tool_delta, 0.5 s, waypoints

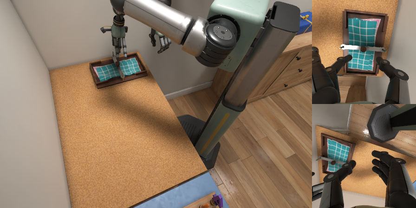R 56 633 842, -1 100 0, 72 1 -69, 40, tips 0 -29 145, 23 27 147, 0 28 147, -23 28 147. L -187 714 918, -18 98 -7, -41 -1 91, 59, tips 0 39 145, 23 -102 129, 0 -37 147, -23 -103 129. Base. Camera 903, 6 81 59, 100 -7 0

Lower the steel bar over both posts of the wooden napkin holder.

done
